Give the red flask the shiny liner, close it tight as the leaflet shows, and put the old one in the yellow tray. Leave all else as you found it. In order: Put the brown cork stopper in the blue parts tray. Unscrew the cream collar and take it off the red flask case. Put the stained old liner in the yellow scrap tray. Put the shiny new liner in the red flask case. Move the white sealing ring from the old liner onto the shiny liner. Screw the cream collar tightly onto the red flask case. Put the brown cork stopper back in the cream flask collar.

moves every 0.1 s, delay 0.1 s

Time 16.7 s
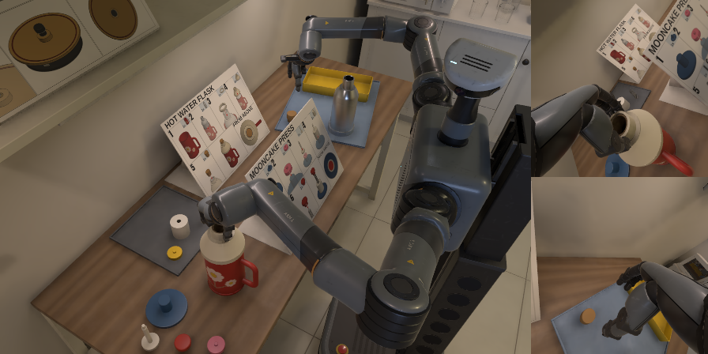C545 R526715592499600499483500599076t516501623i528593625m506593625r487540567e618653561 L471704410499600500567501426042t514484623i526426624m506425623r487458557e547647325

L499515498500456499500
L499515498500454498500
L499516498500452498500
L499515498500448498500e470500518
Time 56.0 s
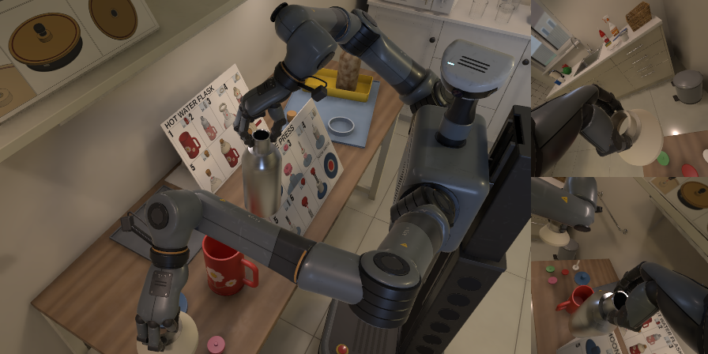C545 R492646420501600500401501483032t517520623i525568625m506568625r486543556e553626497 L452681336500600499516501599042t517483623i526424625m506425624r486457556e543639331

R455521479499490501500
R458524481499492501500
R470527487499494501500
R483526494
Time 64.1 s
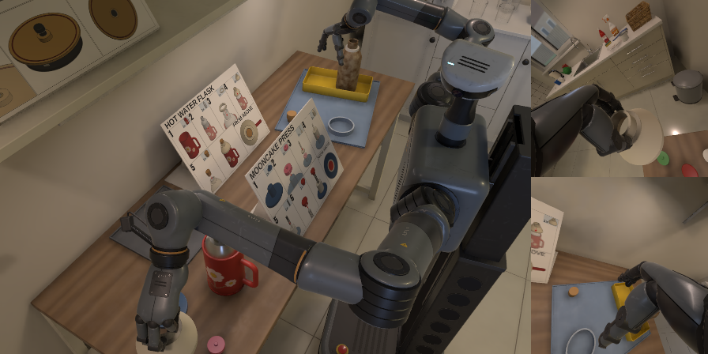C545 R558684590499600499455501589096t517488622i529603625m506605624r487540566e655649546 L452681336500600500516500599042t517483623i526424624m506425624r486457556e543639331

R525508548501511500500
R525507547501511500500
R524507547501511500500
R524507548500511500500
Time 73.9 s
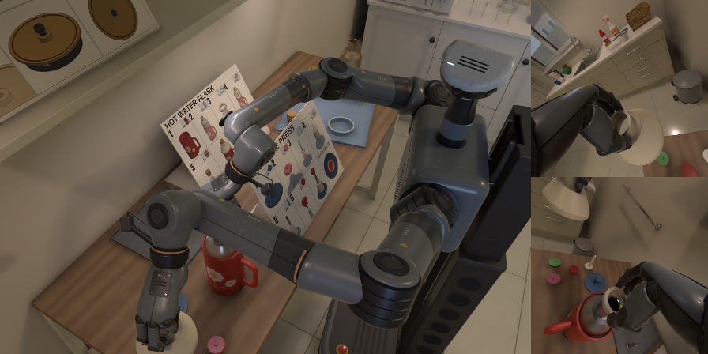C545 R471698409501600499405500468047t516517623i527581624m506578624r486543556e542651492 L452681336500600499516501599042t517483623i526424624m506425624r486457556e543639331

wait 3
R501500501
R501502502
R501504502
R501505501
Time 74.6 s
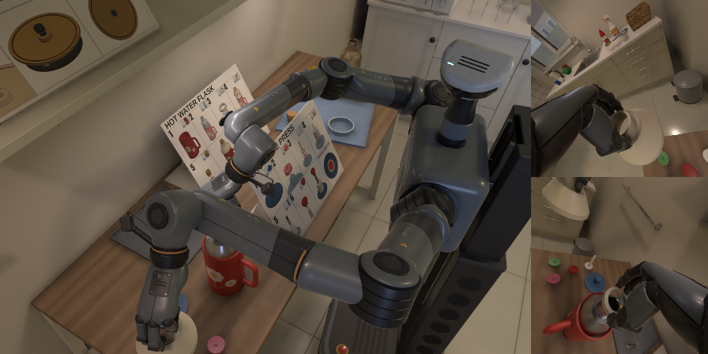C545 R471699409501600499405500468047t516517623i527581624m506578624r486543556e542651492 L452681336500600499516501599042t517483623i526424624m506425624r486457556e543639331

R501505500
R501505500
R500506500
R500506500
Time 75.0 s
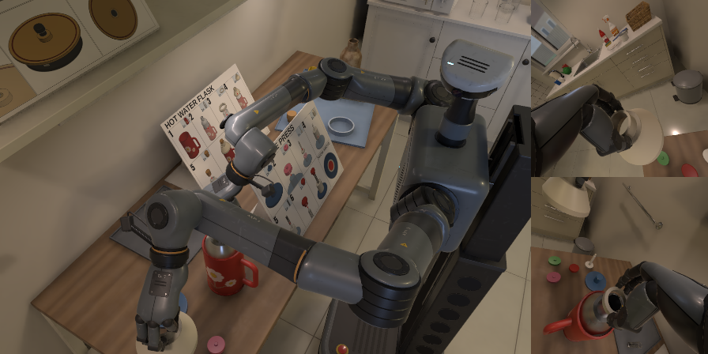C545 R471701409501600499405500468047t516517623i527581624m506578624r486543556e542652493 L452681336500600500516500599042t517483623i526424624m506425624r486457556e543639331

R500506500
R501505500
R501505501t504528493
R500505501
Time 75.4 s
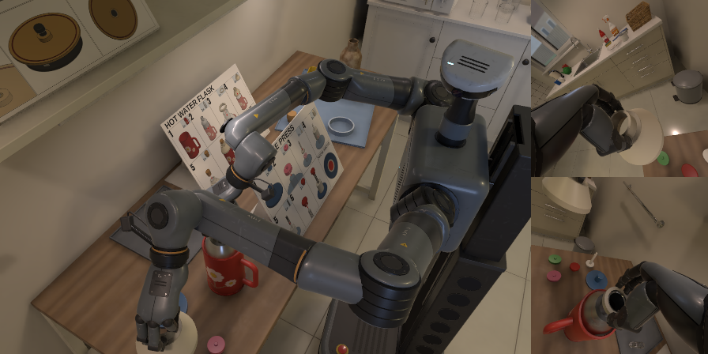C545 R471704409501600499405500468047t516517623i527581624m506578624r486543556e542653493 L452681336500600500516500599042t517483623i526424624m506425624r486457556e543639331

R500505500
R500505500
R500505500
R501506500
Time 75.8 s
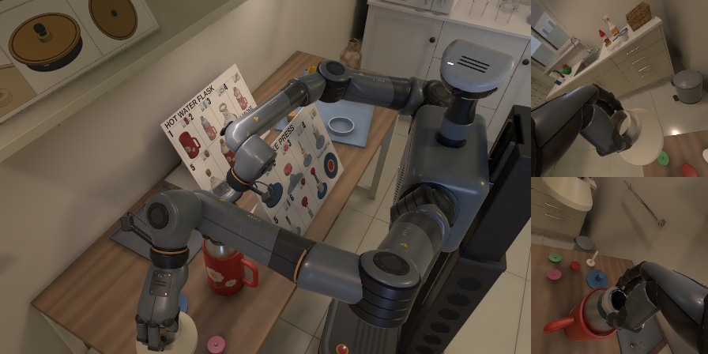C545 R471706410501600499405500468047t517517623i527581624m506578624r486543556e542654493 L452681336500600500516501599042t517483623i526424624m506425624r486457556e543639331

R501506500
R500506500
R500506500
R500505500
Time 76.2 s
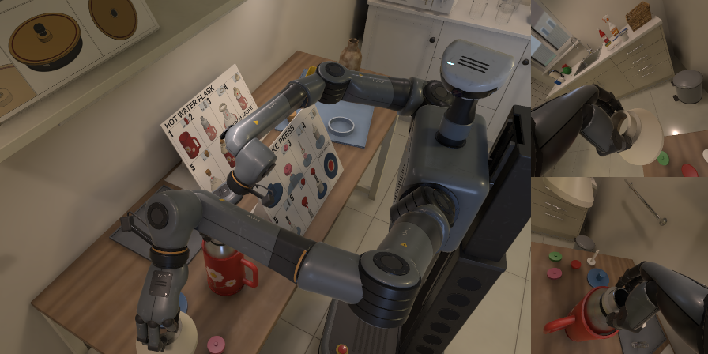C545 R471709409501600499405500468047t517517623i527581624m506578624r486543556e541655493 L452681336500600499516501599042t517483623i526424624m506425624r486457556e543639331

R501505500
hold
hold
Rt503527494i499487499m500487497
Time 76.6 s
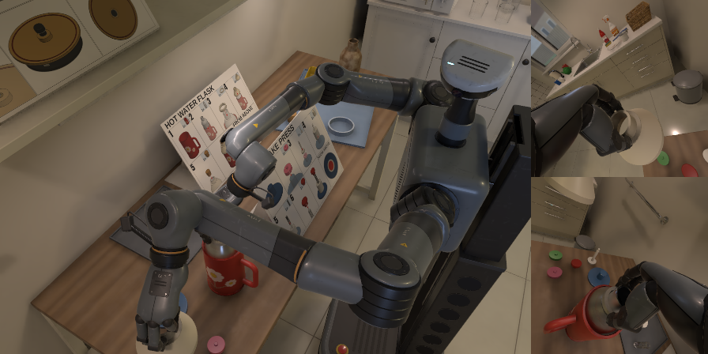C545 R471710409500600499405500468047t517517624i527581625m506578624r486543556e541655493 L452681336500600499516501599042t517483623i526424624m506425624r486457556e543639331

R500501501500501500500t501513498i500494500m500493499
R500501501500502500500t500499500i500500499m500499500
R500501501500503500500i500501500m500501500
R500501500500503500500t500499500i500502500m500502500
R500500500500503500500t500499500i500502500m500502500
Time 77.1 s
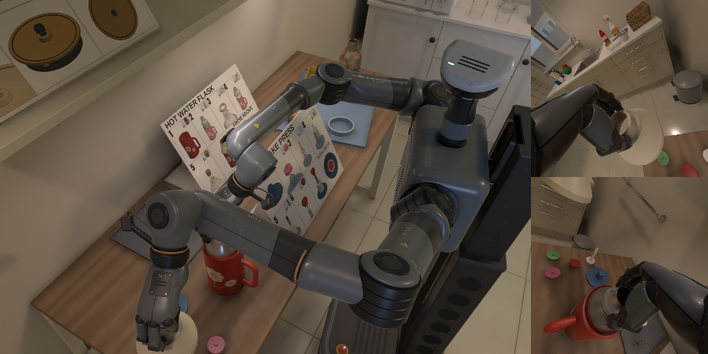C545 R471710410500600499404500471051t517514624i527583624m506580624r486543556e541655493 L452681336500600499516501599042t517483623i526424624m506425624r486457556e543639331

R500498500500503500500t500497500i500503500m500503500
R501488500t500489500i501508500m500508500r500499504
R501477500500501500500t500485500i501513500m500513500r500497506
R500463501t500487500i501511500m500512500r500497507
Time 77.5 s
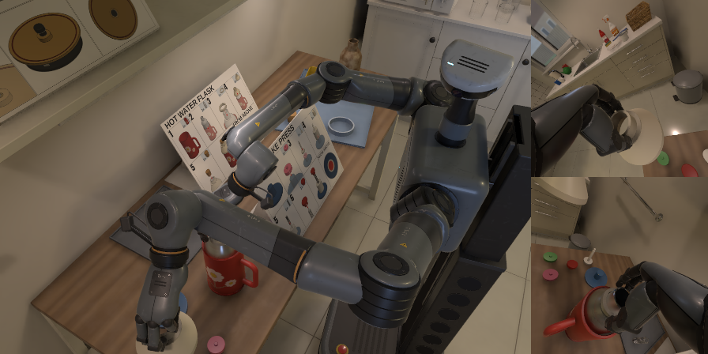C545 R471704410500600499403500474074t517502624i528594625m506591625r487540561e542652492 L452681336500600500516500599042t517483623i526424624m506425624r486457556e543639331

R501455506500502500500t500493500i500505500m500507500r500499506
R506460522500506500500t500498500i500499500r500500504
R511468538500509500500i500498500r500501503 L501499503
R513475547500511500500 L505498517
